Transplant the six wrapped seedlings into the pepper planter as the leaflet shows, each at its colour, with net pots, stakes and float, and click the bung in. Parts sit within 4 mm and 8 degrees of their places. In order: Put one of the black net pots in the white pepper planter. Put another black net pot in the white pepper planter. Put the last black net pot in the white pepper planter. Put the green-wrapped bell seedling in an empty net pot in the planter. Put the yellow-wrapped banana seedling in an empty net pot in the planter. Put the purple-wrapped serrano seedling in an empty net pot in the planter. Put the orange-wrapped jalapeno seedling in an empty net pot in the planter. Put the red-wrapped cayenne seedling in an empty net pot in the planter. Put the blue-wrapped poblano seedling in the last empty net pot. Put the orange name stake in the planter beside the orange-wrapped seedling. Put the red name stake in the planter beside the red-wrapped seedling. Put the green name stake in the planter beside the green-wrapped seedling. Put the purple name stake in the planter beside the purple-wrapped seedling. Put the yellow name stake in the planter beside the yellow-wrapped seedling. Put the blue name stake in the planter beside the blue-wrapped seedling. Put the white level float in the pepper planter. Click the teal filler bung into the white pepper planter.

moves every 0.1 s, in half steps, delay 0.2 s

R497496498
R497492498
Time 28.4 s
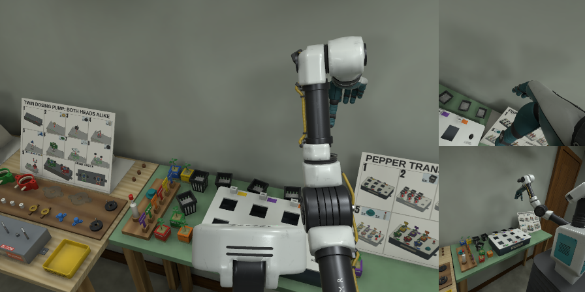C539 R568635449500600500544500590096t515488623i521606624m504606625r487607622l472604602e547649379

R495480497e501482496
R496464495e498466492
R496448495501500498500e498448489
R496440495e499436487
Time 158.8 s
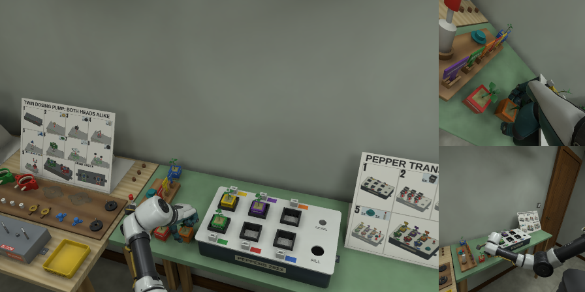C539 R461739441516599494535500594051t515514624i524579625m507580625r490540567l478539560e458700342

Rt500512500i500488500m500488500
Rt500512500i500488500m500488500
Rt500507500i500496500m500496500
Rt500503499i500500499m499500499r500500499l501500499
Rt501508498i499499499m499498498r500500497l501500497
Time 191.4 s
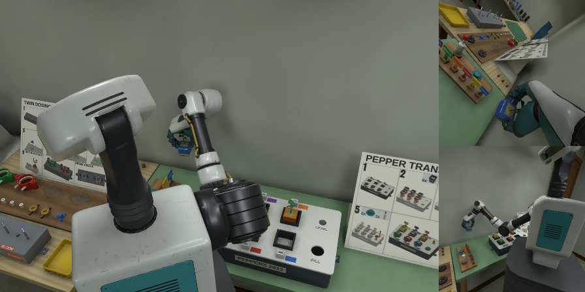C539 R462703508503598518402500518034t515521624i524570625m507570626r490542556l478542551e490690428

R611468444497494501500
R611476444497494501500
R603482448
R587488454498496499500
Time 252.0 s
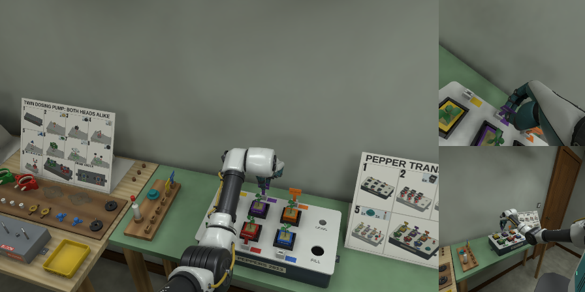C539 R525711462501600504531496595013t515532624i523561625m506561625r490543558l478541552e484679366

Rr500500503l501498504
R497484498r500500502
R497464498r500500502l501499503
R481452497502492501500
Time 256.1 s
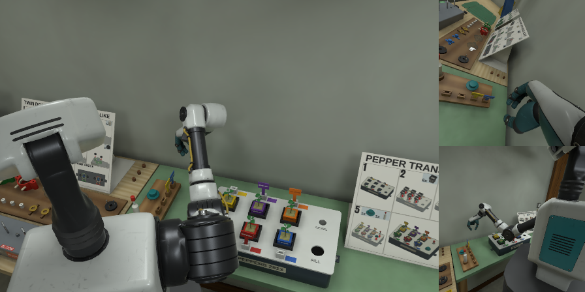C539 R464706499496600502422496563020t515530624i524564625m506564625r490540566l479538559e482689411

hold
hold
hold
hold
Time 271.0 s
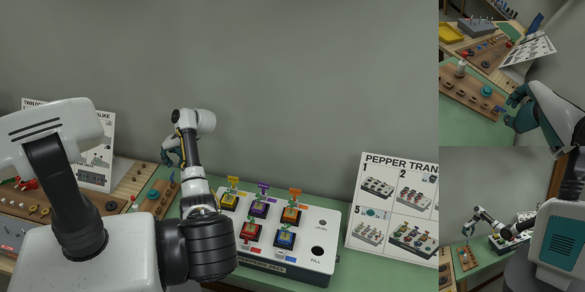C539 R451716495495600501406495533019t515530624i524564625m507564625r490541566l479539559e477687413

hold
R488512500500498500500
R480528501500496500500
R474540502498494499500
R477542502
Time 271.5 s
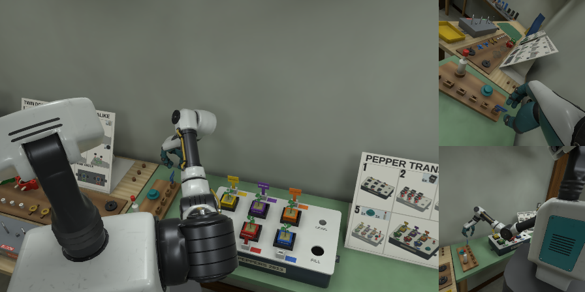C539 R450718496495600501405495532019t515530624i524564625m507564625r490541566l479539559e477686413

R486536500501496498500
R494528498
R499516497
R501510496
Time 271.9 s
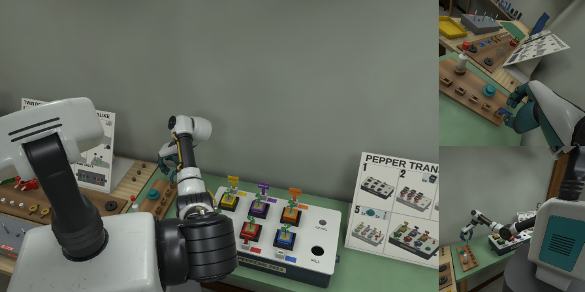C539 R447726496496600501404496529019t515530624i524564625m507564625r490541566l479539559e475686413

R499504497
hold
hold
hold
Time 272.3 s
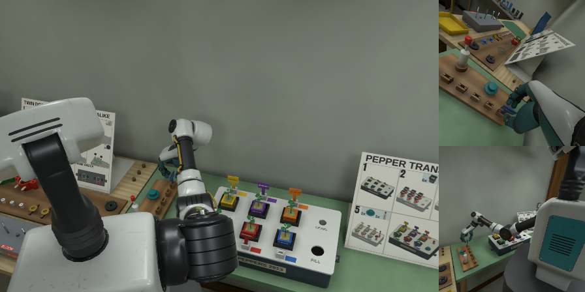C539 R447728496496600501404496529019t515530624i524564625m507564625r490541566l479539559e475686413

Rt500505500i500496500m500496500
hold
Ri500495500m500496500
Rt500504500i500495500m500496500
Rt500504500i500495500m500496500
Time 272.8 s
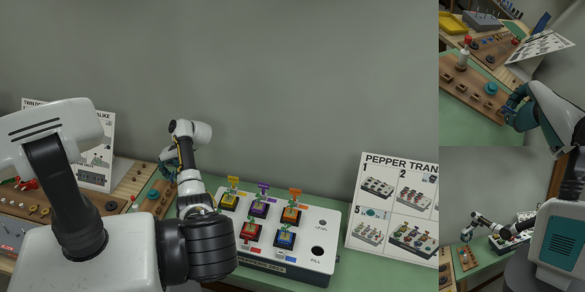C539 R447728496496600501404496529012t515534624i524561625m507561625r490541566l479539559e475686413

Rt500504500i500495500m500495500
Rt500504500i500495500m500495500
Rt500504500i500495500m500495500
Ri500499500m499495500
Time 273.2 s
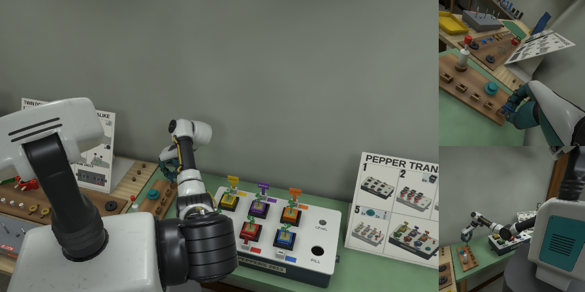C539 R447728496496600501404496529002t515538624i524555626m507556625r490541566l479539559e475686413

Rt500505498i499497498m499499499r500500499
Rt501511495i498495497m499497497r500500497l500500498
Rt502515494i498493497m500495496
Rt502513495r500500497l501500497
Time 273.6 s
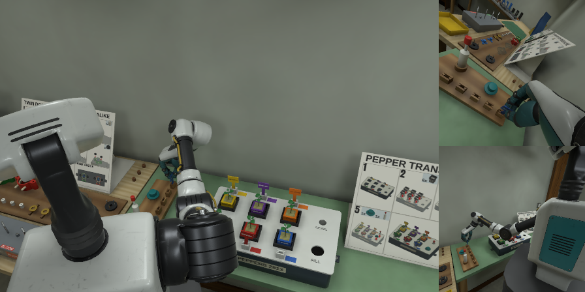C539 R447728496496600501404496529000t515539625i524554625m506554625r490541566l479539559e475686413

R499494497r500500497
R498482496l501501498
R499470497r500500497l500500498
R497458498
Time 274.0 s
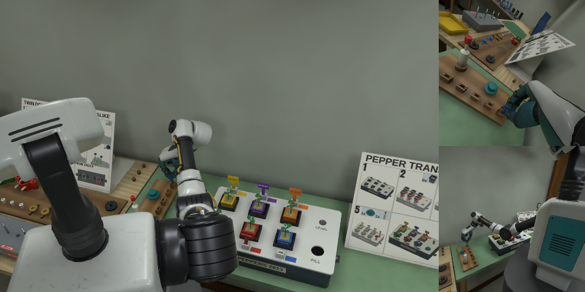C539 R447728496496600501404496529000t515540624i523553625m507554625r490541562l479539556e475686413

R499452497500502500500r500501497l500500498
R502438497500506500500
R511422495500514500500t501512496r500501497l500501498
R530408491499522502500
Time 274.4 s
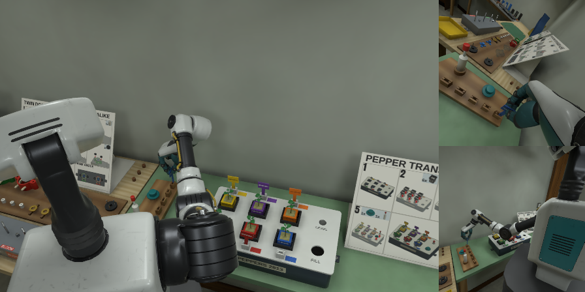C539 R447721496496600501405495530000t515541624i523553625m507554624r490541559l479540554e475685413

R552404486499530502500
R574412482497536501500r500501499l500501499
R588424479498538499500
R598440478497540501500
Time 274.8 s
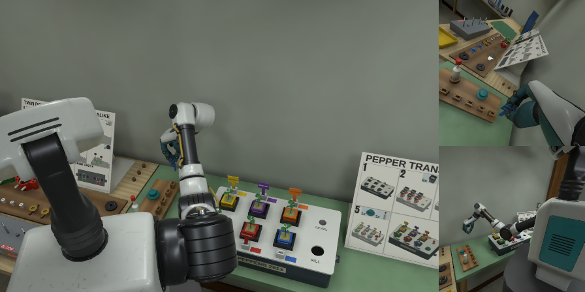C539 R454704495495600502411495545000t515541624i523553625m507554625r490542557l478541552e480687413

R599454477499540502500
R602462476499542502500
R602468476500540500500
R605474475498540499500
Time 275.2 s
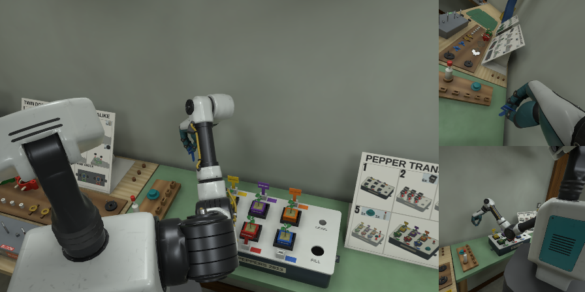C539 R471694492495600502424495564000t515541624i523553625m507554625r490542556l478542551e490690411

R605480475498540499500
R606484477499542502500
R606484477499542502500
R605486475499542502500
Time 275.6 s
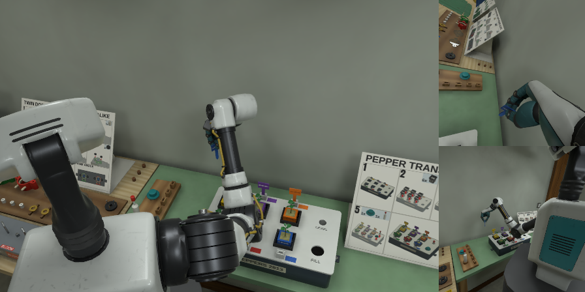C539 R491690487496600503444495582000t515541624i523553625m507554625r490542556l478542551e507692406

R602490476500540500500
R593492479500536500500
R580494481500532500500
R558494485500524500500
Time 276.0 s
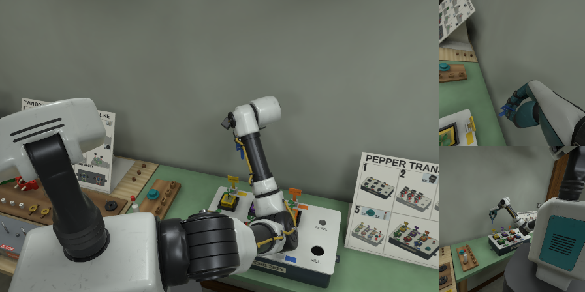C539 R512688483496600504469495595000t515541624i523553625m507554625r490542556l478542551e527690397

R540496490500516500500
R519496496500508500500
hold
R499498497
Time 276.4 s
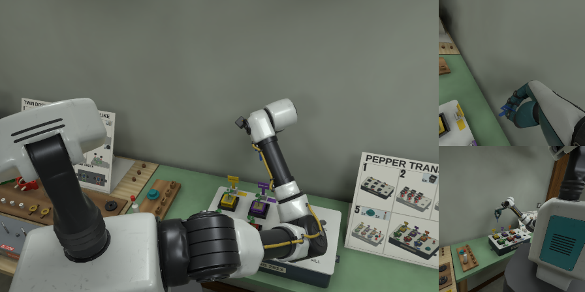C539 R525687480496600505485495599000t515541624i523553625m507554625r490542556l478542551e539686389

hold
hold
B498502499
B493507496
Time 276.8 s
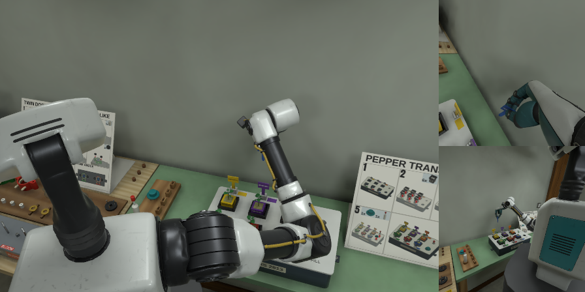C539 R526687480496600505487495599000t515541624i523553625m507554625r490542556l478542551e541685389

B486514493
B478521489
B471529485
B465535481
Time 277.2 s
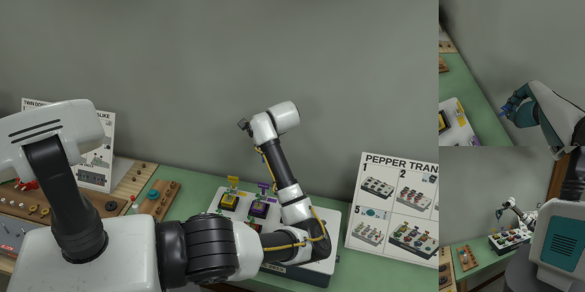C539 R525688476496600504488495599000t515541624i523553625m507554625r490542556l478542551e538685381

B460539479
B458542478
B456544477
B457544476
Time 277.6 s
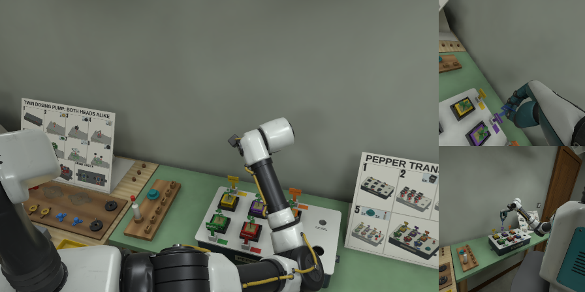C539 R520687457497600505493495600000t515541624i523553625m507554625r490542556l478542551e530685364

B458542477
B461539479
B465535481
R499498502 B471529484
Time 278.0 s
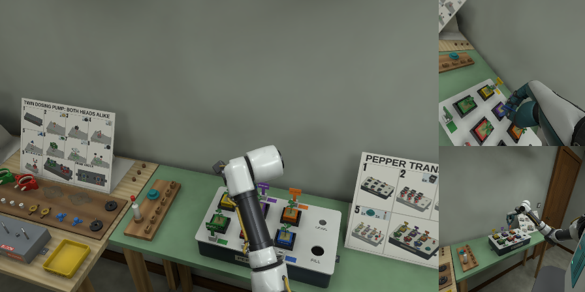C539 R512687432497600505499495600000t515541624i523553625m507554625r490542556l478542551e516685339

B477523488
B485515492
B492508496
hold
